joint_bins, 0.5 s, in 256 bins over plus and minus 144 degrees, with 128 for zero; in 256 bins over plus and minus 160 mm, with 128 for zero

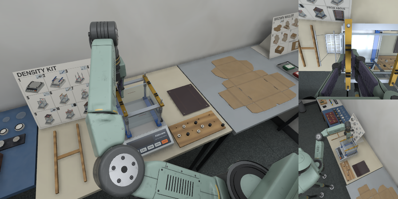R joints -53 116 74 79 66 110 -18, 742 81 1077, 0 0 -100, -26 -97 0, 14. Torso joints 607. Base. Camera 325 251 1542, 50 -41 -76, -62 -79 1

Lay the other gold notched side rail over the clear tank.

128 127 128 129 128 127 128 1 128 128 128 128
